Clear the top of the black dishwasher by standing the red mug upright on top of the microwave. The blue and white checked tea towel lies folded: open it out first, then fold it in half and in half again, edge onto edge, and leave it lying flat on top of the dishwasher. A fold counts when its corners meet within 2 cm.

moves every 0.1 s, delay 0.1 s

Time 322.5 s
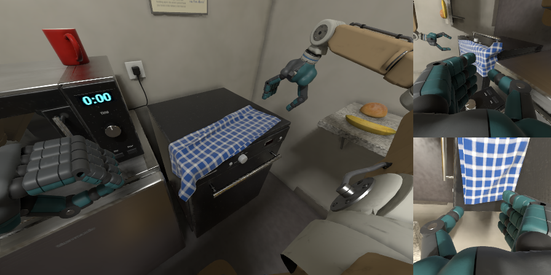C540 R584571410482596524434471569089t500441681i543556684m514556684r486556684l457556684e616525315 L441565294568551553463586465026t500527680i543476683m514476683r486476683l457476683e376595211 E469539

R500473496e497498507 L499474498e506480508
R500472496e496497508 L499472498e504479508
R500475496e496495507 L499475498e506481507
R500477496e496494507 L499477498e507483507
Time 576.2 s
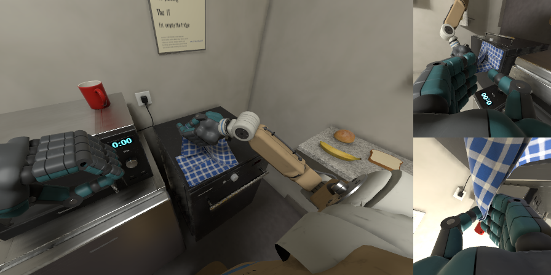C539 R478589375424540551470549418000t500488680i543507684m514507684r486507684l457507684e591604306 L438566300568551552463586465026t500527680i543476683m514476683r486476683l457476683e380598218 E469539

R521475513498515506500
R523476515498517507500
R523478516498517507500
R523481516499517506500
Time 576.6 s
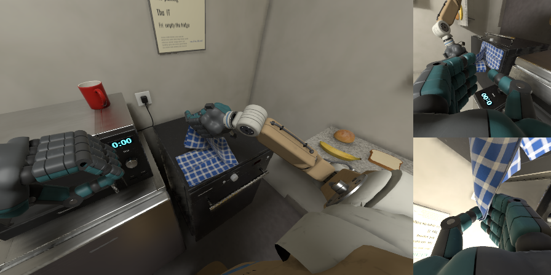C539 R487579382433536565449542425000t500488680i543507684m514507684r486507684l457507684e598595311 L438566300568551552463586465026t500527680i543476683m514476683r486476683l457476683e380598218 E469539

R522483515499518505500
R522485514500518505500
R522486515500518505500
R524487516500519505500
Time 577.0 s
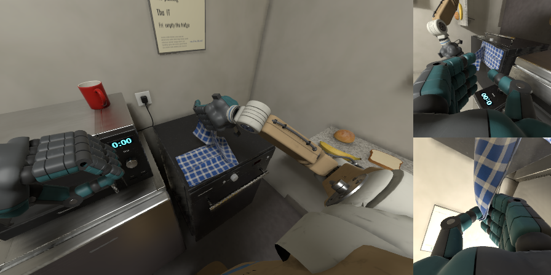C539 R496573389449532580428535440000t500488680i543507684m514507684r486507684l457507684e600591313 L438566300568551552463586465026t500527680i543476683m514476683r486476683l457476683e380598218 E469539

R524488516500519505500
R524490515500519504500
R525492515500518504500
R526495516500517505500
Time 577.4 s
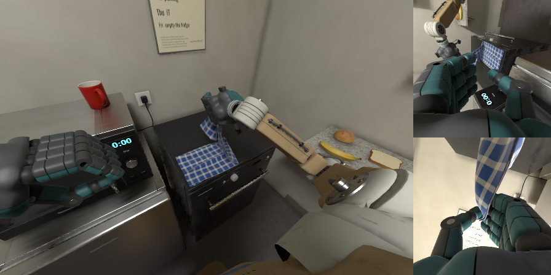C539 R507569397469530590413529461000t500488680i543507684m514507684r486507684l457507684e594593316 L438566300568551552463586465026t500527680i543476683m514476683r486476683l457476683e380598218 E469539

R528498516500516505500
R531500517500515505500
R535500518500515506500
R537502519500515506500
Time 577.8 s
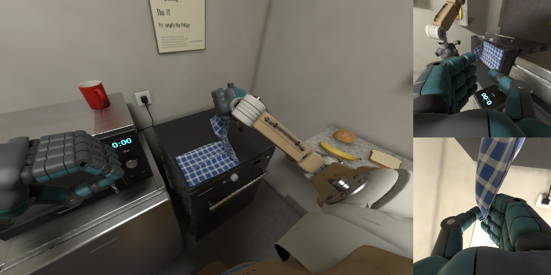C539 R520569405488529595404521481000t500488680i543507684m514507684r486507684l457507684e593593317 L438566300568551553463586465026t500527680i543476683m514476683r486476683l457476683e380598218 E469539

R536503519499515506500
R535506519499514506500
R534508519500512507500
R530514516500510506500
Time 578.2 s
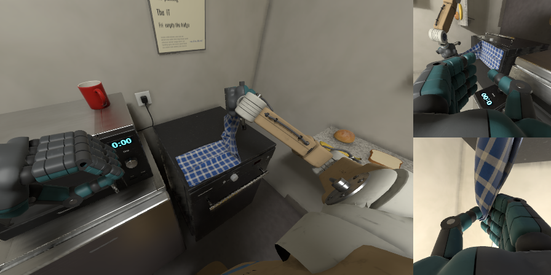C540 R535572414505530595401512501000t500488680i543507684m514507684r486507684l457507684e598588317 L438566300568551553463586465026t500527680i543476683m514476683r486476683l457476683e380598218 E469539

R525517513500508505500
R519517509500506505500
R512513506500503503500
R498506500500500500500
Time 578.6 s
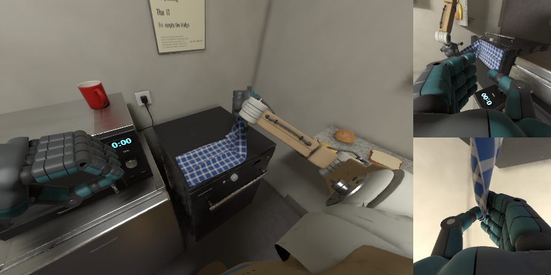C540 R545579420513531594401503512000t500488680i543507684m514507684r486507684l457507684e602587315 L438566300568551552463586465026t500527680i543476683m514476683r486476683l457476683e380598217 E469539

R485499494500497498500
R474494489501494496500
R469494486501492495500
R466496485501491495500
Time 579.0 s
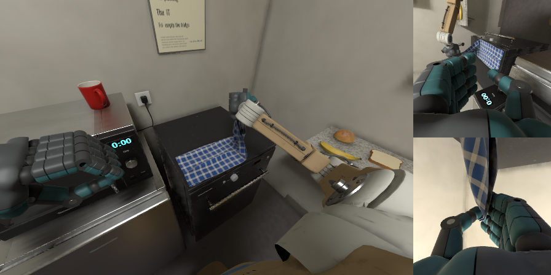C540 R538580418508530595400507506000t500488680i543507684m514507684r486507684l457507684e598592314 L438566300568551552463586465026t500527680i543476683m514476683r486476683l457476683e380598217 E469539

R467497484500490495500
R467498483501488494500
R467499483501486493500
R468501483501484493500
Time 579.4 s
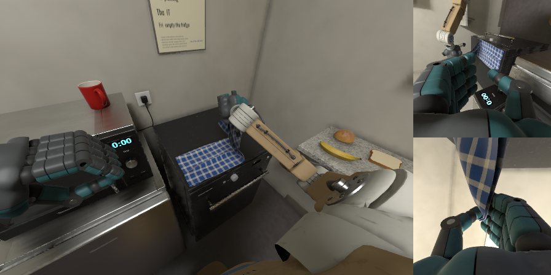C540 R523580411495529596402516490000t500488680i543507684m514507684r486507684l457507684e589601312 L438566300568551552463586465026t500527680i543476683m514476683r486476683l457476683e380598218 E469539

R469501483501484494500
R472502483500485494500
R475502485500485495500
R478503487501484495500
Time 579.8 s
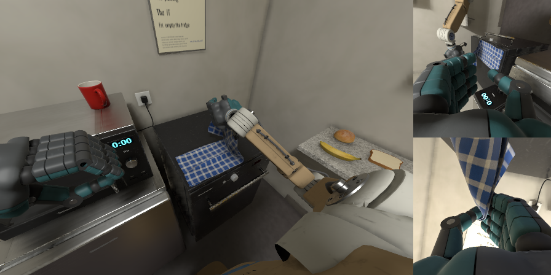C539 R510581405477529593408526469000t500488680i543507684m514507684r486507684l457507684e587605309 L438566300568551552463586465026t500527680i543476683m514476683r486476683l457476683e380598218 E469539

R480504487501483495500
R481506488500483494500
R480507488500482494500
R481509489500482495500
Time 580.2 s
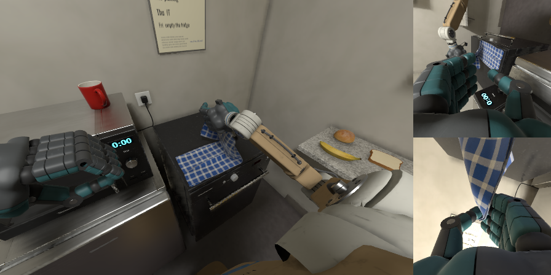C539 R501584400458531585421534449000t500488680i543507684m514507684r486507684l457507684e591603307 L438566300568551552463586465026t500527680i543476683m514476683r486476683l457476683e380598218 E469539

R483509489500483495500
R484509489501483494500
R485508489501483493500
R487508489502483492500
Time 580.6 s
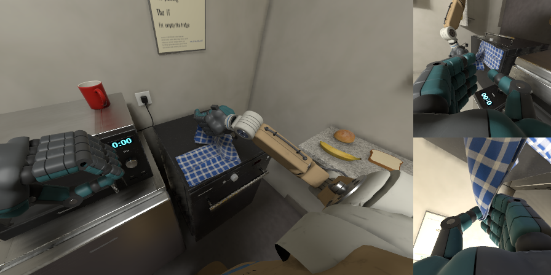C539 R493588395441534573439541432000t500488680i543507684m514507684r486507684l457507684e596600307 L438566300568551552463586465026t500527680i543476683m514476683r486476683l457476683e380598218 E469539

R489507489502484493500
R494505493501490496500
hold
R500498498
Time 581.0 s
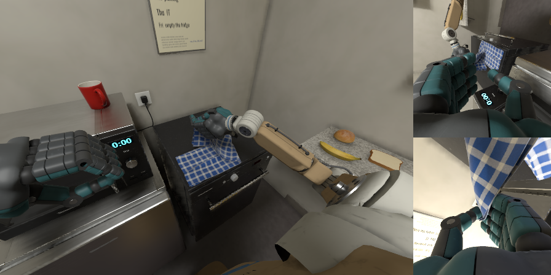C539 R489592392432537563455547424000t500488680i543507684m514507684r486507684l457507684e598597308 L438566300568551552463586465026t500527680i543476683m514476683r486476683l457476683e380598218 E469539

hold
hold
hold
hold
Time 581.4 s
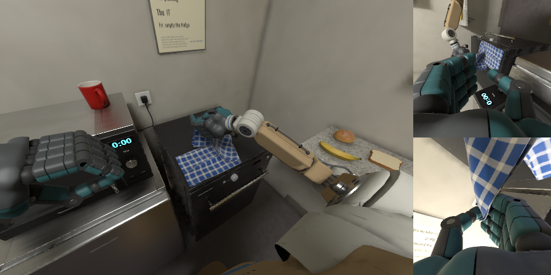C539 R489591392432538563455546424000t500488680i543507684m514507684r486507684l457507684e599597308 L438566300568551552463586465026t500527680i543476683m514476683r486476683l457476683e380598218 E469539

hold
R496502495501494497500
R493506492502489494500
R494504493501491496500
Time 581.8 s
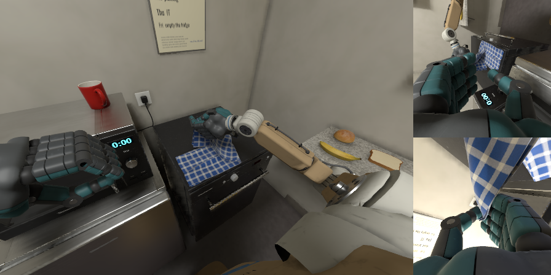C539 R488593391430539559461548422000t500488680i543507684m514507684r486507684l457507684e599597308 L438566300568551552463586465026t500527680i543476683m514476683r486476683l457476683e380598218 E469539

hold
hold
hold
hold
hold
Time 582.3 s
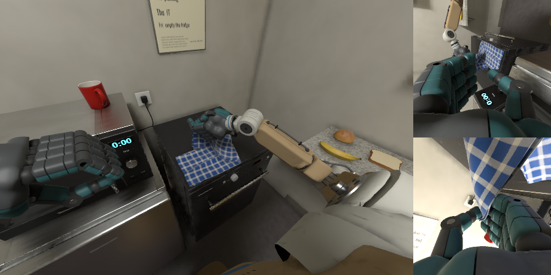C539 R487594390428541556466549420000t500488680i543507684m514507684r486507684l457507684e599596309 L438566300568551552463586465026t500527680i543476683m514476683r486476683l457476683e380598218 E469539

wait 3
R498498490501498498500
R496498481502496497500
R495499476502495496500
R495501474501494495500
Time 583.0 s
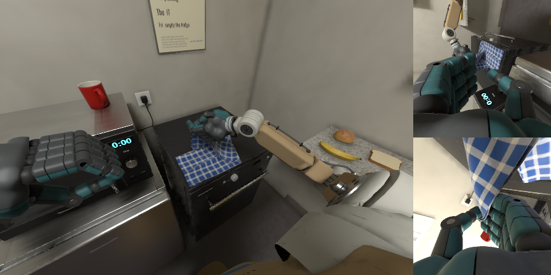C539 R486594385427542554470552420000t500488680i543507684m514507684r486507684l457507684e599596308 L438566300568551552463586465026t500527680i543476683m514476683r486476683l457476683e380598218 E469539

R495502473501493495500
R495503473502493495500
R496505473502492495500
R497507474502492494500
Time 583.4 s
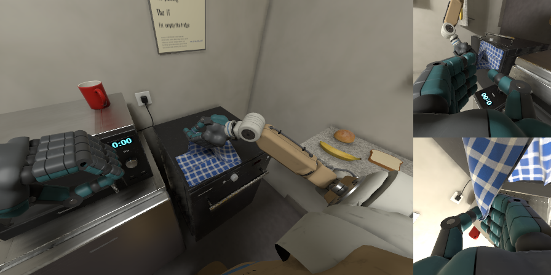C539 R484596374425546548482556419000t500488680i543507684m514507684r486507684l457507684e600598306 L438566300568551552463586465026t500527680i543476683m514476683r486476683l457476683e380598218 E469539

R497508475503492494500
R497510476503492494500
R498513477503492494500
R499513477503491494500
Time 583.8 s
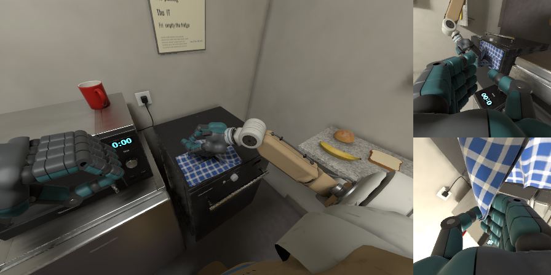C539 R483601364424550542496560420000t500488680i543507684m514507684r486507684l457507684e599601301 L438566300568551552463586465026t500527680i543476683m514476683r486476683l457476683e380598218 E469539

R499514477503492493500
R499515478502494493500
R498516479502494493500
R498517481502494493500
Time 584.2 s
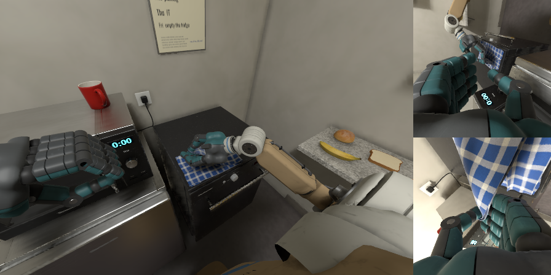C539 R482608355425556536510564423000t500488680i543507684m514507684r486507684l457507684e596608295 L438566300568551552463586465026t500527680i543476683m514476683r486476683l457476683e380598218 E469539

R499518481502495492500
R500519482502495492500
R501520484502495492500
R502521486502496492500
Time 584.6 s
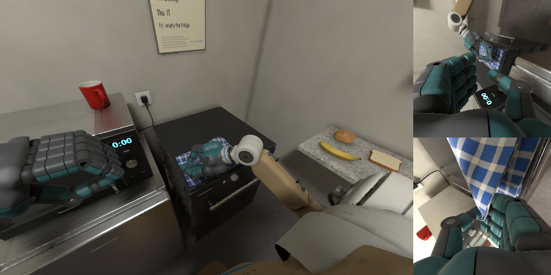C539 R482617348429563533523564427000t500488680i543507684m514507684r486507684l457507684e588617286 L438566300568551552463586465026t500527680i543476683m514476683r486476683l457476683e380598218 E469539

R502521488501497492500
R502521490501497492500
R502518492501498493500
R503514494501499494500
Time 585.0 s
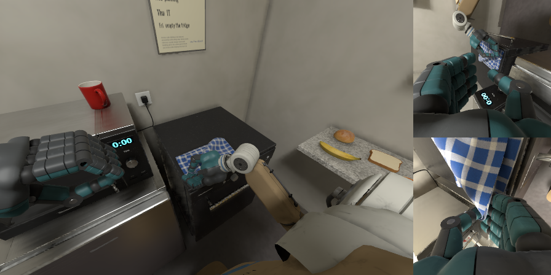C539 R483626343435569531534563430000t500488680i543507684m514507684r486507684l457507684e578624275 L438566300568551552463586465026t500527680i543476683m514476683r486476683l457476683e381598219 E469539

R502507497500499497500
hold
hold
hold
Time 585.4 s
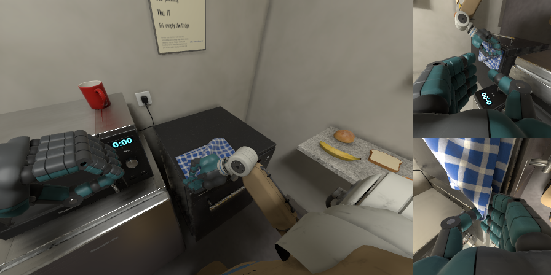C539 R484630342437572531537562431000t500488680i543507684m514507684r486507684l457507684e574626271 L438566300568551553463586465026t500527680i543476683m514476683r486476683l457476683e381598219 E469539

R500498499
hold
R501498497
R503499495
R505500493
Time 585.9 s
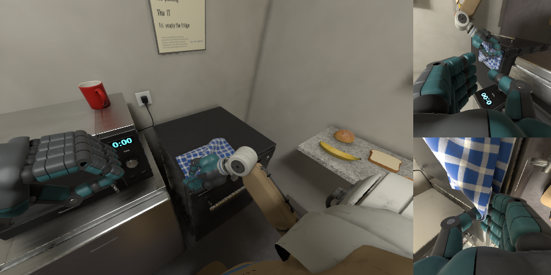C539 R484629342437572530537562431000t500488680i543507684m514507684r486507684l457507684e574626271 L438566300568551553463586465026t500527680i543476683m514476683r486476683l457476683e381598218 E469539

R505500493
R503500495t500519490i500492496m500492496r500492496l500493496
R501498498t500505496i500504499m500503499r500503499l500504499
R500497501t500488499i500512499m500515500r500515500l500512499
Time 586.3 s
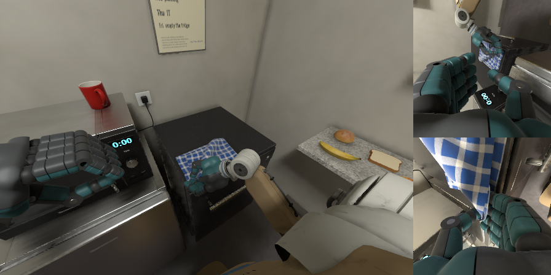C539 R485630340437572531537562431000t500488680i543507684m514507684r486507684l457507684e575626268 L438566300568551553463586465026t500527680i543476683m514476683r486476683l457476683e380598219 E469539

R499497502t500482500i500513499m500513499r500513499l500513499
R499497501t500480501i500515500m500517500r500517500l500515500
R499496501t500487502m500511501r500511501
R500496501t500494501i500506501m500506501r500506501l500506501
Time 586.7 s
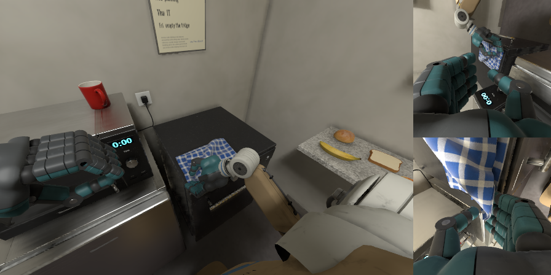C539 R485629340437572530537562431019t500476680i543521683m514521683r486521683l457521683e575625270 L438566300568551553463586465026t500527680i543476683m514476683r486476683l457476683e381598218 E469539

R500497502
R500497502
R499497501
R499497501
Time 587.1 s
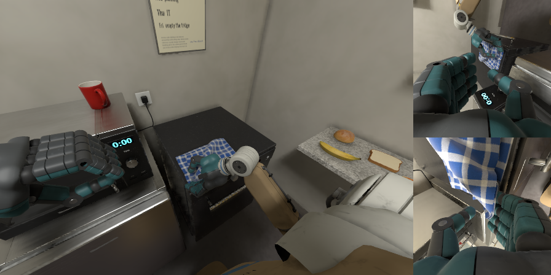C539 R484628342437572530537562431031t500470680i543527684m514527684r486527684l457527684e575625272 L438566300568551553463586465026t500527680i543476683m514476683r486476683l457476683e381598218 E469539

R499496501
R500496502
R500497502
R500498501
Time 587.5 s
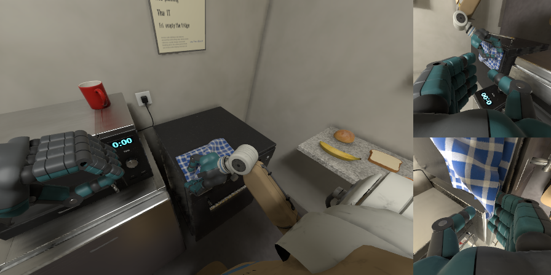C539 R484627342437572530537562431031t500470680i543527684m514527684r486527684l457527684e575625274 L438566300568551553463586465026t500527680i543476683m514476683r486476683l457476683e381598218 E469539

hold
hold
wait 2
R502498496
R504498492
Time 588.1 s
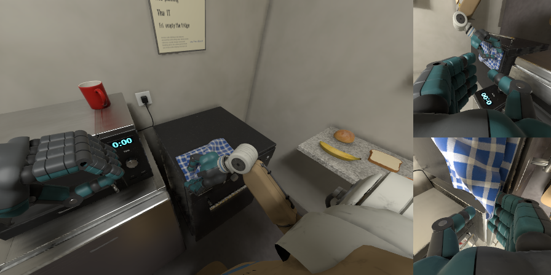C539 R484627343437572530537562431031t500470680i543527684m514527684r486527684l457527684e575625274 L438566300568551553463586465026t500527680i543476683m514476683r486476683l457476683e381598218 E469539

R505499490
R505500489
R505500490
R505501491
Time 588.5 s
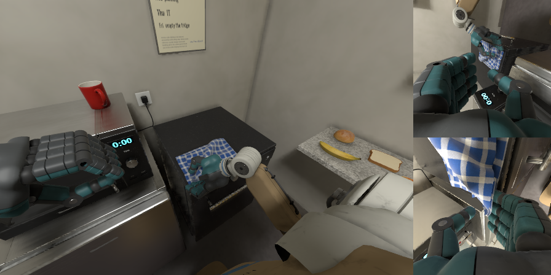C539 R485627339437572531537562431031t500470680i543527684m514527684r486527684l457527684e576625270 L438566300568551552463586465026t500527680i543476683m514476683r486476683l457476683e380598218 E469539

R503500494
hold
hold
hold
hold
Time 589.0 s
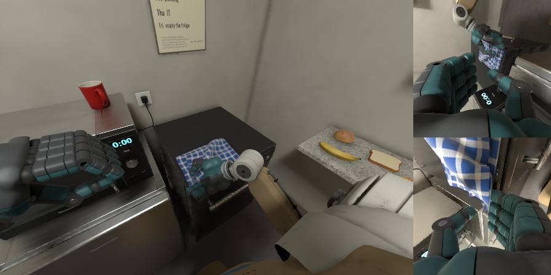C539 R486628337437572531537562431031t500470680i543527684m514527684r486527684l457527684e577625267 L438566300568551553463586465026t500527680i543476683m514476683r486476683l457476683e381598219 E469539

hold
R502499500
hold
hold
R500499499
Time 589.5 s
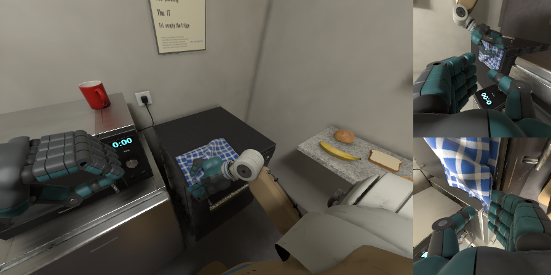C539 R487628337437572530537562431031t500470680i543527684m514527684r486527684l457527684e577625268 L438566300568551553463586465026t500527680i543476683m514476683r486476683l457476683e381598219 E469539

hold
R501499498
R503499495
R505498492499499501500
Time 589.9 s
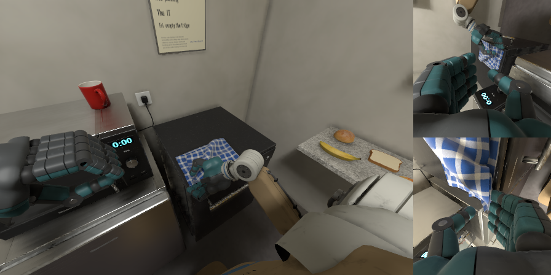C539 R487628337437572530537562431031t500470680i543527684m514527684r486527684l457527684e577625267 L438566300568551553463586465026t500527680i543476683m514476683r486476683l457476683e381598219 E469539

R507498491498497501500
R509498492497496501500
R511496492496497502500
R513494493495499502500
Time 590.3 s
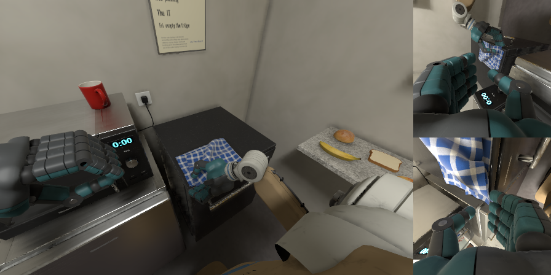C539 R489628334436572527539560430031t500470680i543527684m514527684r486527684l457527684e585622269 L438566300568551553463586465026t500527680i543476683m514476683r486476683l457476683e381598219 E469539

R515491496494501502500
R515489499494503503500
R510492500
R503496500499501501500
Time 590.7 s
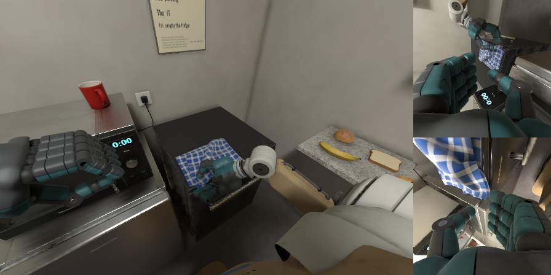C539 R495625332434572521536555425031t500470680i543527684m514527684r486527684l457527684e604608278 L438566300568551553463586465026t500527680i543476683m514476683r486476683l457476683e380598218 E469539

hold
hold
hold
hold
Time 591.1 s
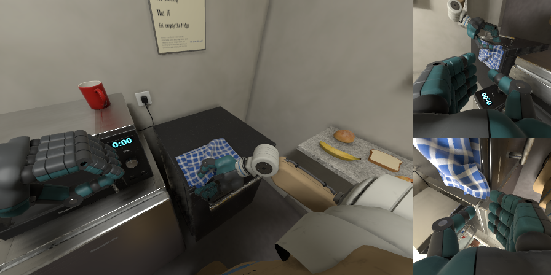C539 R495624333433572521535555424031t500470680i543527684m514527684r486527684l457527684e606606279 L438566300568551552463586465026t500527680i543476683m514476683r486476683l457476683e380598219 E469539

R501497498 L500497498
R501492498e498496503 L500493498e501495503
R500486499e496491502 L500486499e502489503
R500480499e496485502 L500480499e503483503
R500475499e498480505 L500475498e501478503
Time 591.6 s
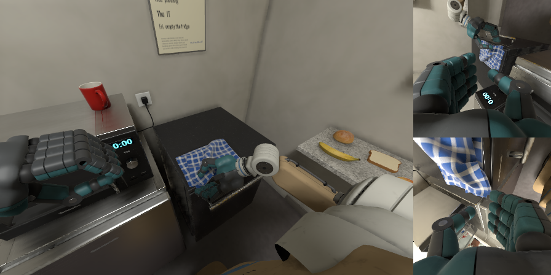C539 R495624332433572521535555424031t500470680i543527684m514527684r486527684l457527684e607605280 L438565300568551553463586465026t500527680i543476683m514476683r486476683l457476683e380598219 E469539

R501473499e499478506 L500473498e500476503
R501475499e498480504 L500475498e501477503
R500477499e496482502 L500477499e502480503
R500479499e495484500 L500480499e503482502
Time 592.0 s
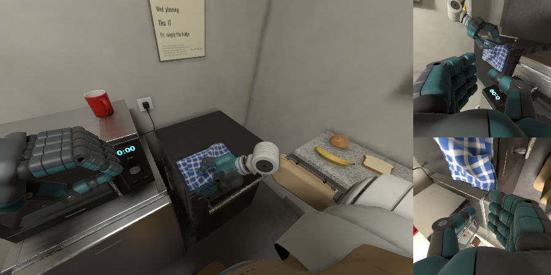C539 R495622333434572521535555424031t500470680i543527684m514527684r486527684l457527684e607605282 L438564301568551552463586465026t500527680i543476683m514476683r486476683l457476683e379596220 E469539

R500479499e496484500 L500479498e503482501
R500479499e496483501 L500478498e502480501
R500479499e496483500 L500479498e502481502
R501479499e496483500 L499480498e503482502
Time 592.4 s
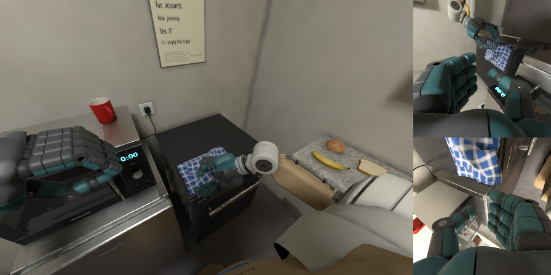C539 R495622333433572521535555424031t500470680i543527684m514527684r486527684l457527684e606605282 L438564301568551552463586465026t500527680i543476683m514476683r486476683l457476683e379596220 E469539

R501477499e497481501 L499478498e502480502
R500477499e497481502 L500477498e502479502
R500479499e495484500 L500479499e503482502
R500479498e496483500 L500479499e503481502
